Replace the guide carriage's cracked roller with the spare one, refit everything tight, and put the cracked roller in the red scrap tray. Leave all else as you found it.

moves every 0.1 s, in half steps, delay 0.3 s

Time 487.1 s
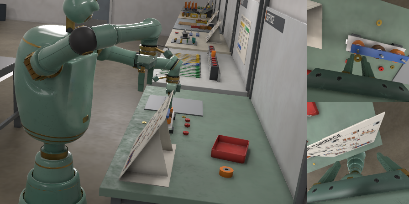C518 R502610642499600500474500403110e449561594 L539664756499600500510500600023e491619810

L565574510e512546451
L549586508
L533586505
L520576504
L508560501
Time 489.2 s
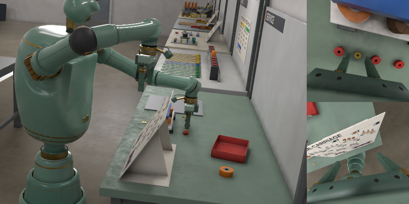C518 R502610642499600501474500403110e449561594 L561686759500600501517499599044e496630794

L446426540501604503500
L436444549501604503500
L426464556501604503500
L424482557501600503500e439490567
L437506547499582502500
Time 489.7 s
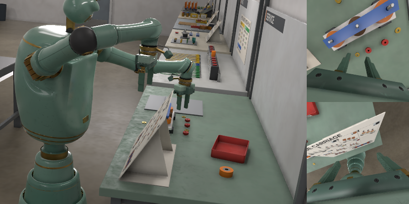C518 R502610642499600501474500403110e449561594 L548665768501600500584499554044e490622810

L455528533499558502500
L477540518501532503500
L491544505
L498540499
L498532499
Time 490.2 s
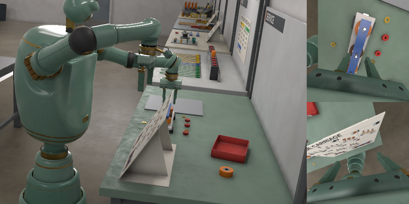C518 R502610642499600501474500403110e449561594 L534668779501600500600499491044e477622822

L498518499
hold
hold
hold
L497498501500500500472
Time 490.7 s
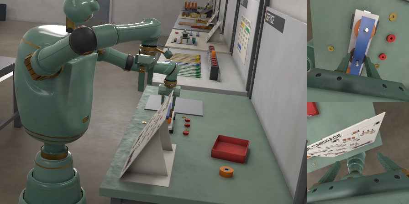C518 R502610642499600501474500403110e449561594 L534675778500600500600500491044e476625821

hold
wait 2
L500492500
L500478500
L500462500
L499450497
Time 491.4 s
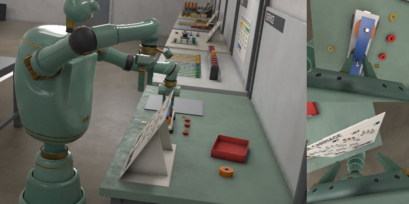C518 R502610642499600500474500403110e449561594 L534675779500600500600500490030e476625821

L510450496
L533460494
L559482488
L581504482
L594520479e558534420
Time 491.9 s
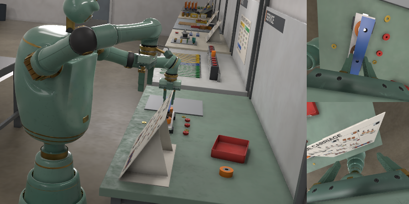C518 R502610642499600500474500403110e449561594 L536664778500600500600500491030e480621820

L597532482
L591542485
L585550484500500496500
L574560484
L563572485
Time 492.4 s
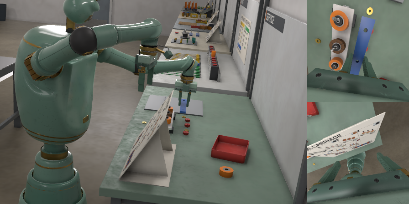C518 R502610642499600500474500403110e449561594 L559669774499600500600501491030e496627798

L546574489
L526570496
L511556500
L504538502
L502522501
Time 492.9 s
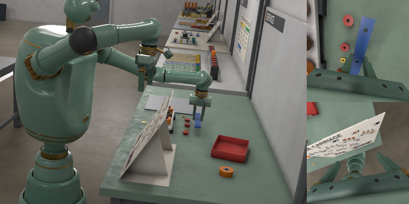C518 R502610642499600500474500403110e449561594 L576687770499600499600501490030e505625777

hold
hold
hold
L498500499500500500515
hold
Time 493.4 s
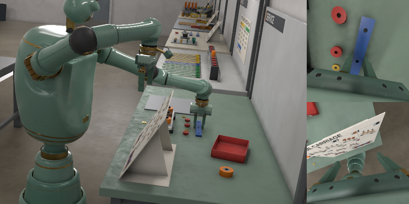C518 R502610642499600500474500403110e449561594 L577694770501600500600499490030e506624773

hold
hold
L499496502
L499480502
L496458500500500500527
L484432502
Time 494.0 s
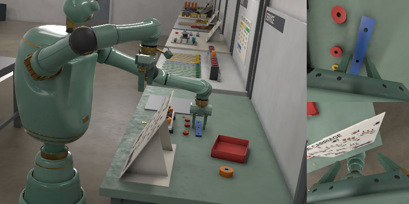C518 R502610642499600501474500403110e449561594 L577694770501600500600499490045e506624773

L465414507
L443410512e466514585
L424422515e458504593
L408438517
L397454517
